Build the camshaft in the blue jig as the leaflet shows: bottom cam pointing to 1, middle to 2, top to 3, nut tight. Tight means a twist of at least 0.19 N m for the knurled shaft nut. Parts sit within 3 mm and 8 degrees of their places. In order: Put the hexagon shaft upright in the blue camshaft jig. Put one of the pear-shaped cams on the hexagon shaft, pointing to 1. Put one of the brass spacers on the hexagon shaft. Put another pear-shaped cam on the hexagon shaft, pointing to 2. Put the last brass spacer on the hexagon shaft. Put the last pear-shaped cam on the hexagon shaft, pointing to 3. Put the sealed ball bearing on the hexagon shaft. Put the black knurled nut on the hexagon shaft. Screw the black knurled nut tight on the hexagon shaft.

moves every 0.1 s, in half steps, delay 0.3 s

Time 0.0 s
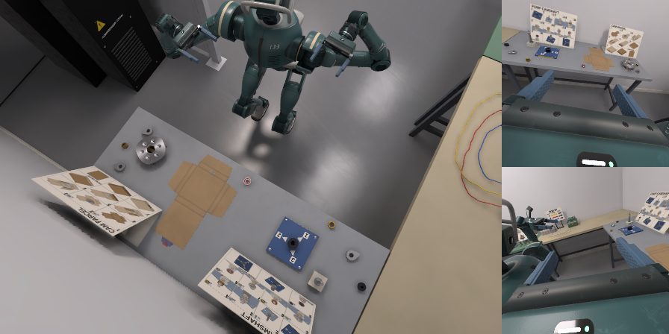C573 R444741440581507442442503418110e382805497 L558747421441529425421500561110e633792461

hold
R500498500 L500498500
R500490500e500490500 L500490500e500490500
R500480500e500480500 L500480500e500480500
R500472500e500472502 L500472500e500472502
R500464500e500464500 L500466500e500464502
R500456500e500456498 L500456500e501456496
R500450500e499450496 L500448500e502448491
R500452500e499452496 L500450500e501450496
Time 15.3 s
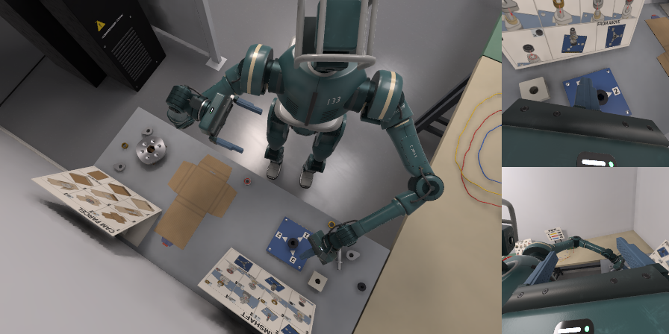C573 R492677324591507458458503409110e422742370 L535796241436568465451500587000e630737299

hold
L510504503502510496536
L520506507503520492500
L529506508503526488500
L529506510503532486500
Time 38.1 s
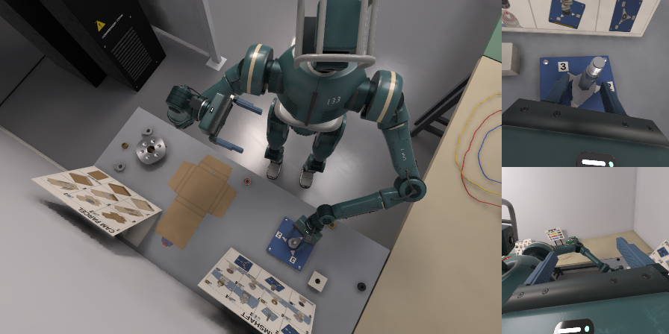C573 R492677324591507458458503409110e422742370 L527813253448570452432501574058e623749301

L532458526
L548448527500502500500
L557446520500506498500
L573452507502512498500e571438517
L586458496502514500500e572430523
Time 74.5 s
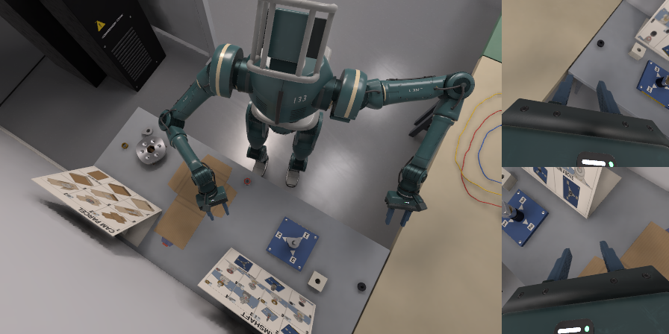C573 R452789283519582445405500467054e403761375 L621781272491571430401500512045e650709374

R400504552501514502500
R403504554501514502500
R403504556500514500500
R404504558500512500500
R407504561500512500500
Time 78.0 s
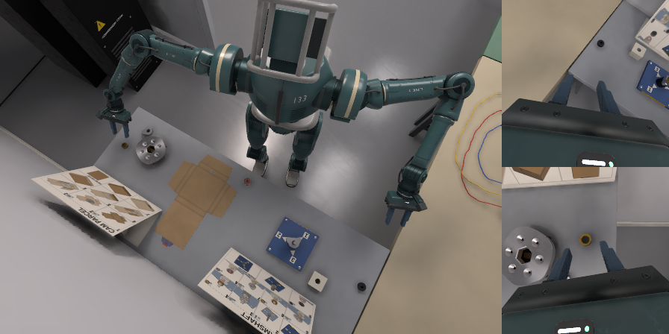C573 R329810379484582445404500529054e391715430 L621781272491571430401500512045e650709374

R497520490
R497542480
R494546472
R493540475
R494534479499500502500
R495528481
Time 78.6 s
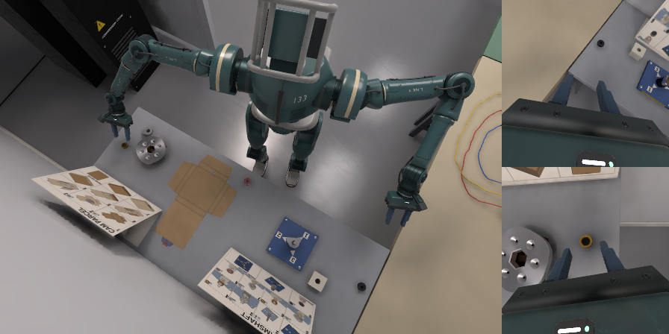C573 R329816377484582445404500529054e389718426 L621781272491571430401500512045e650709374

R496524485
R497520488
R498510492
hold
R498500501500500500500
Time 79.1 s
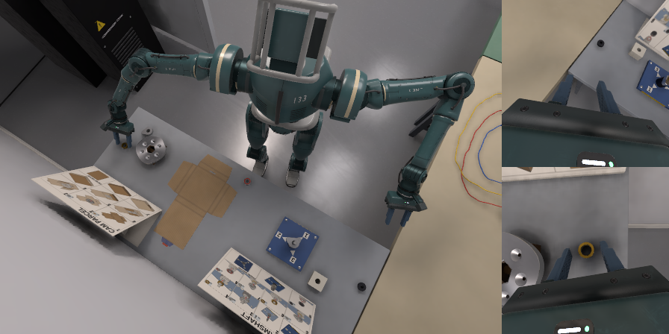C573 R327824372483582445404500529054e387724416 L621781272491571430401500512045e650709374

hold
R500500500
hold
R500498500500500500460
R500500500500500500460
R500500500500500500460
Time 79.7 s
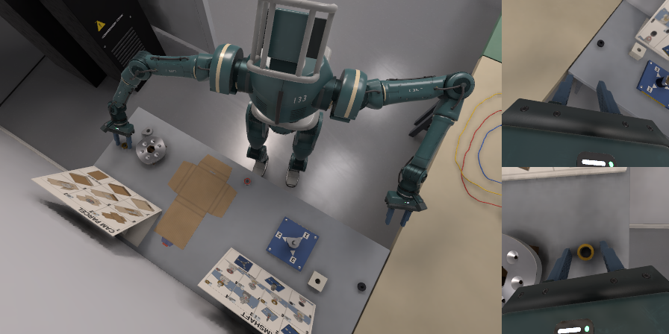C573 R327825371483582445404500529054e386725414 L621781272491571430401500512045e650709374

R500500500500500500460
R500500500500500500465
hold
R500496500
R501476496500498500500
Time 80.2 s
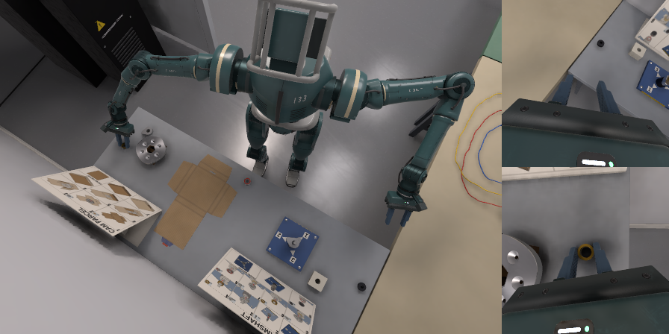C573 R327825371483582445404500529029e386725414 L621781272491571430401500512045e650709374

R505454488
R516446467501496498500
R528448443501492498500
R535458424500492500500
R542466418500492500500
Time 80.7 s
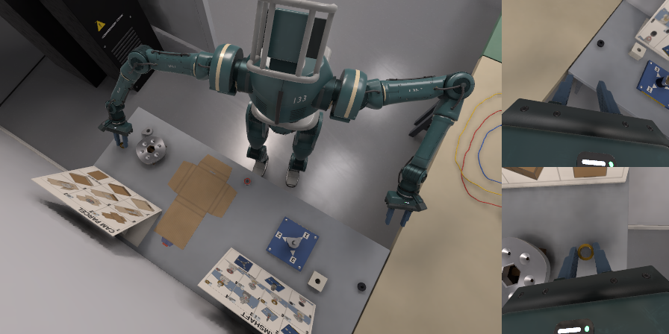C573 R328818369484582445404500528029e387722418 L621781272491571430401500512045e650709374

R549474414500490500500
R553478415500490500500
R558482418500490500500
R559484421500490500500
R556486431500490500500
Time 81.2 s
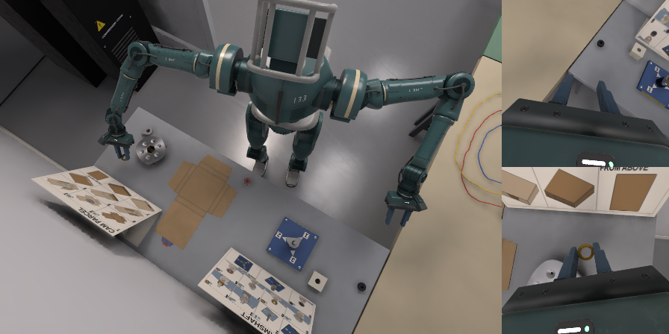C573 R339808347489582444402500520029e388719422 L621781272491571430401500512045e650709374

R549488443500492500500
R528494467
R509498489
hold
hold
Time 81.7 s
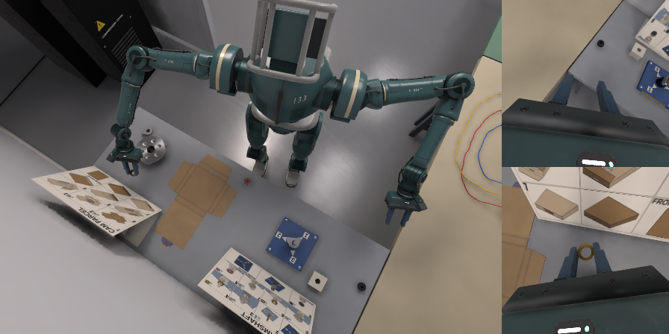C573 R353804329493582443401500511029e387720418 L621781272491571430401500512045e650709374

R523496477500496500500
R545492454500492500500
R564490439502490499500
R571490435502490499500
R577488433500490500500
R583488433500488500500
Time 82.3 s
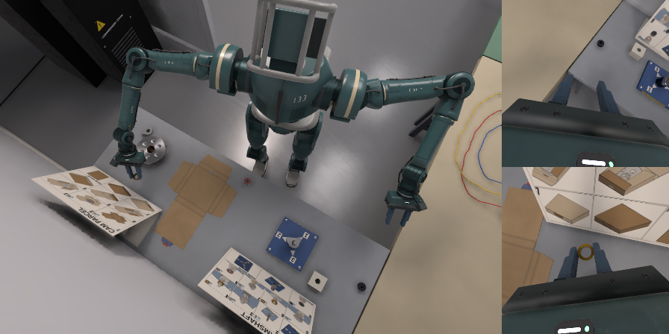C573 R358803324495582443400500508029e386721415 L621781272491571430401500512045e650709374

R586488437500488500500
R589488438500488500500e497504453
R590488442500488500500e499502451
R590488444500488500500e501504450
R594490449500486500500
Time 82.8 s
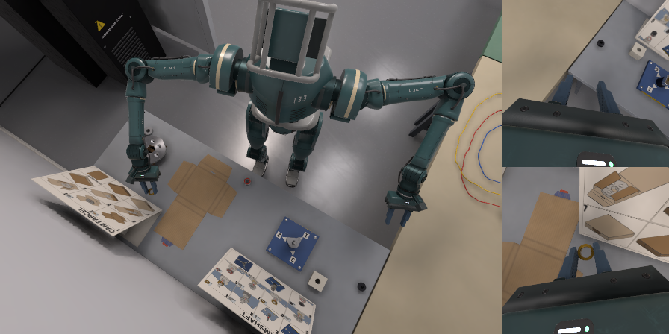C573 R380800306501582443400500498029e385724406 L621781272491571430401500512045e650709374

R596490451500486500500
R597488453499488498500
R597488454499488498500
R598490458500488500500
R601490462498488501500e519504433
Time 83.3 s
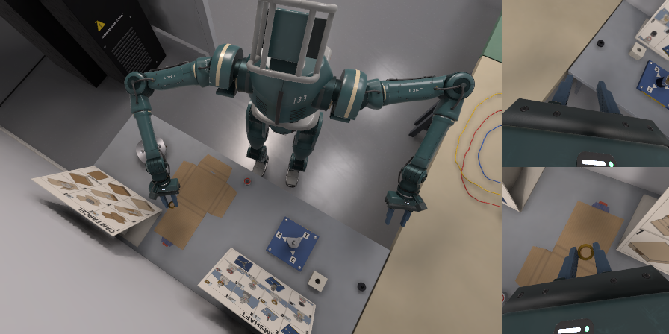C573 R405797291508582444401500486029e386725391 L621781272491571430401500512045e650709374

R602490464498488501500
R601488466500488500500
R603488467500488500500
R604488469500488500500
R605488473500488500500
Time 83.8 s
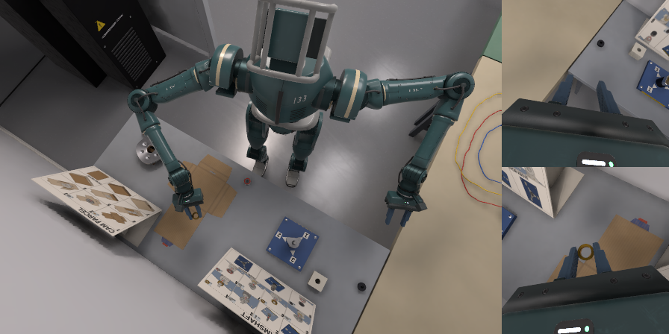C573 R432794280514582444403500475029e390727375 L621781272491571430401500512045e650709374

R605490475500488500500e542502434
R603490476500488500500e546500435
R604488478500488500500e553504436
R605488481499488498500e556502439
R605488481499488498500
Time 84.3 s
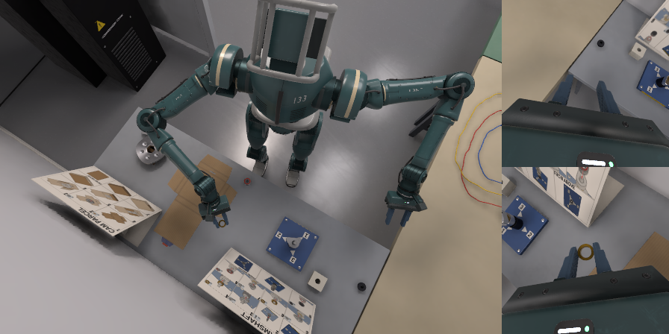C573 R460791273520582447407500464029e400730357 L621781272491571430401500512045e650709374

R605490483500490500500
R607490483500490500500
R607490483500490500500
R605488481500490500500
R599490481500490500500
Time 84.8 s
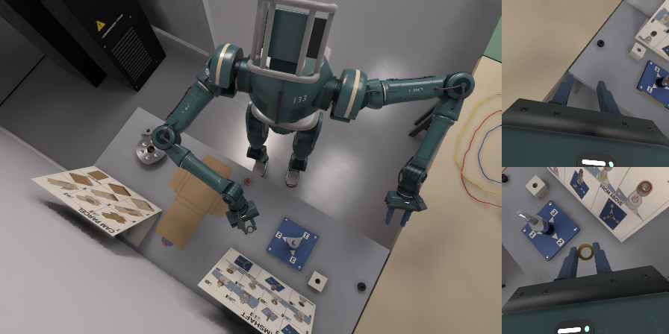C573 R489788267526582449411500454029e415731340 L621781272491571430401500512045e650709373

R592492481499492498500e576494467
R574494482498494499500
R552496484498496501500
R525498491
hold
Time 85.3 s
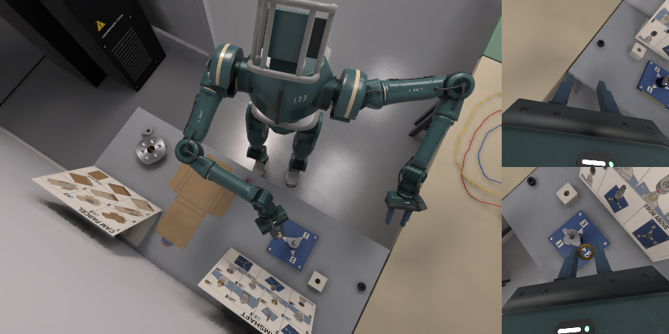C573 R516786262531582452416500446029e436731329 L621781272491571430401500512045e650709373

R498500499
hold
R500500500
hold
hold
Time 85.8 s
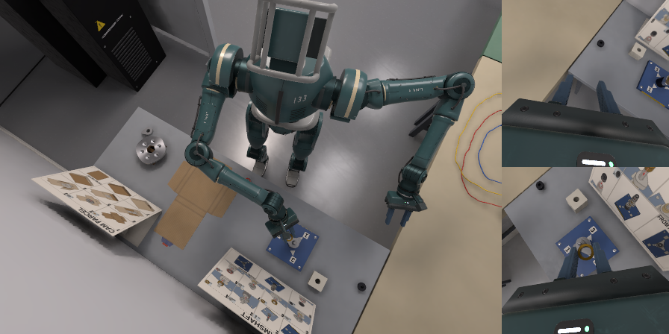C573 R523785260531582452417500445029e443731327 L621781272491571430401500512045e650709373

hold
R514502490
R528506482
R534510480
R529512484
R516516489
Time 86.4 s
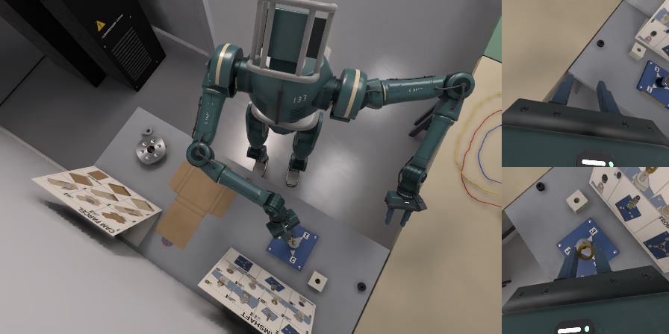C573 R525786259531582452417500445029e444731326 L621781272491571430401500512045e650709373

R505520496
R502522499
R500522500
R500522500
R500524500
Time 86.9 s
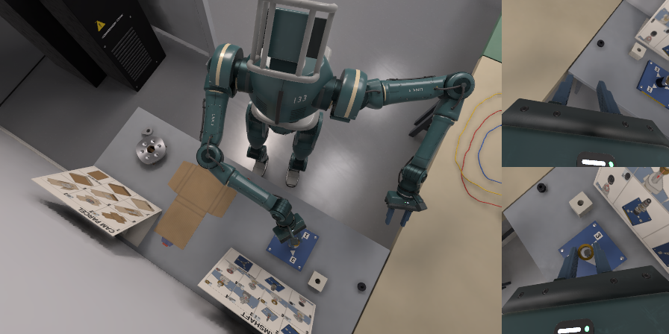C573 R530790256531582452417500445029e452733325 L621781272491571430401500512045e650709373

R498524501
R498526501
R500528500
R500528500
R500526500
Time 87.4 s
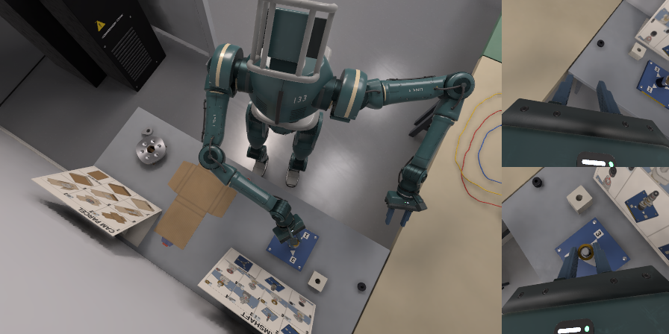C573 R530797256531582452417500445029e453737326 L621781272491571430401500512045e650709373

R500522500
R500512500
hold
hold
R500506500502500501517
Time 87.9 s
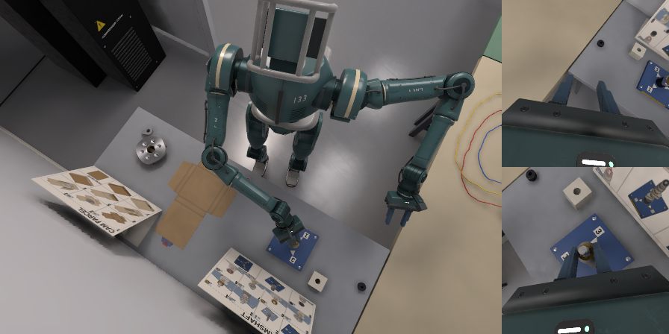C573 R530803256532582452417500445029e455740327 L621781272491571430401500512045e650709373

hold
hold
R498500501500500500500
hold
R500500500
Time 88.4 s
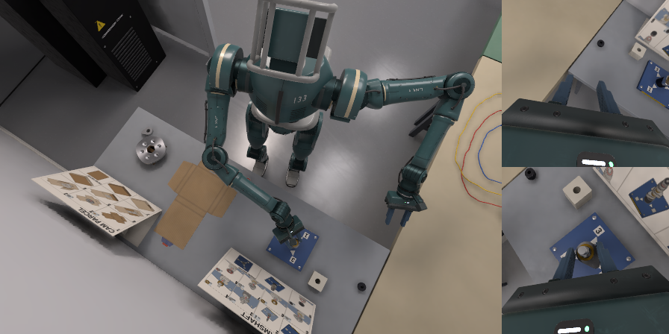C573 R530803256531582452417500445044e455741327 L621781272491571430401500512045e650709373

hold
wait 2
R490472515
R477444531
R460428542498502499500
R447428550497504497500
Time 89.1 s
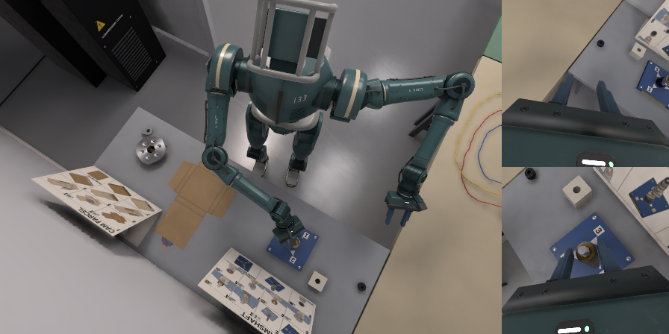C573 R530804256531582452417500445046e455741327 L621781272491571430401500512045e650709373

R429440551497506497500
R414452549495506497500e401472533
R405464547495508497500e400476544
R401476546497508497500e407484553
R398482543495508497500
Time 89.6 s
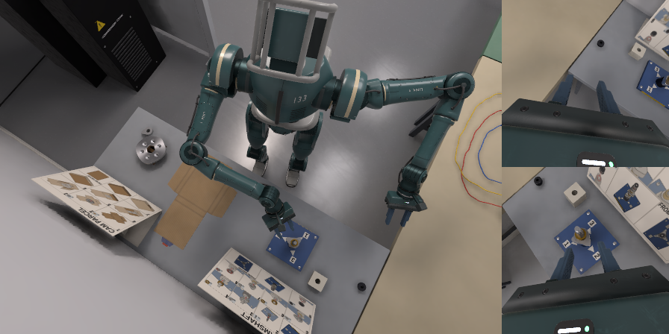C573 R518787267531581450415500447046e435733330 L621781272491571430401500512045e650709373

R395488541495508497500
R395494539496508499500
R394496537496508499500e424490585
R394500536495508497500e432488591
R392502536495508497500e438492600
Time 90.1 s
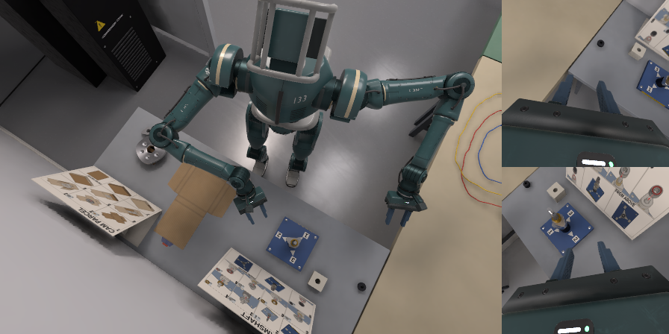C573 R492781279530577444412500453046e409729345 L621781272491571430401500512045e650709374

R392504536495508497500e446488604
R393506534495506497500
R397508533496506499500
R405510530496506499500
R423508523498506499500
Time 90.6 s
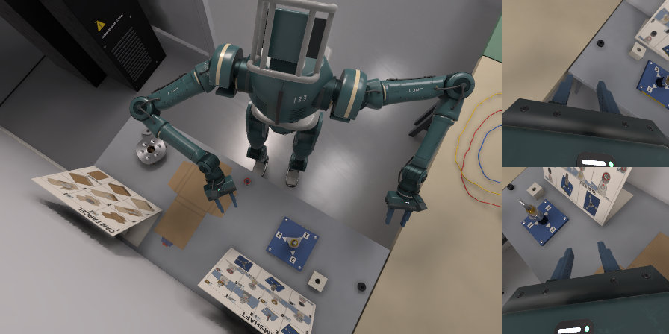C573 R463780289527573438408500460046e391727371 L621781272491571430401500512045e650709374

R446506515
R471504508498502501500
hold
R500500500500500500500
hold
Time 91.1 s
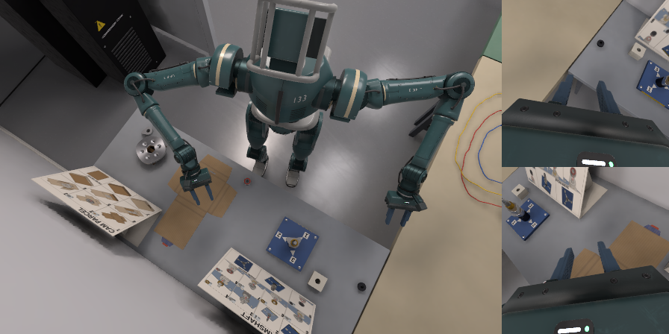C573 R440782296525571434406500465046e385724392 L621781272491571430401500512045e650709374

hold
hold
B499497500
B496493500
B494488500
B492483499
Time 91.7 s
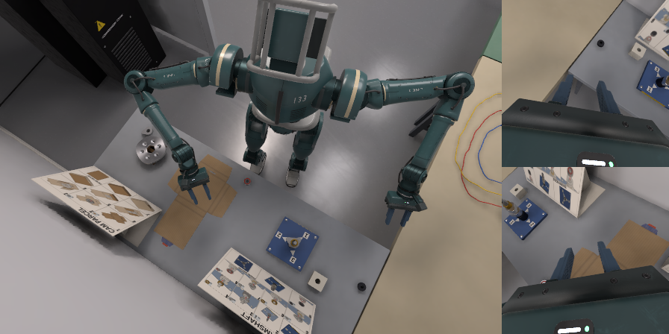C573 R439782296525571434406500465046e385724394 L621781272491571430401500512045e650709374

B489478499
B487474499
B486470499
B485468499
B483466499
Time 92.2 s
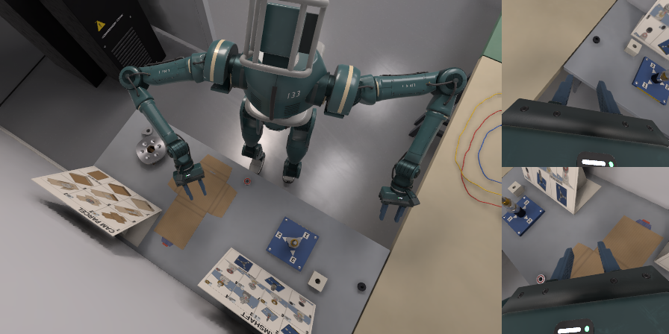C573 R433782302525571434406500465046e379724399 L615781277491571430401500512045e644709379

B482465499
B482464499
B483463499
B483464499
B483465499
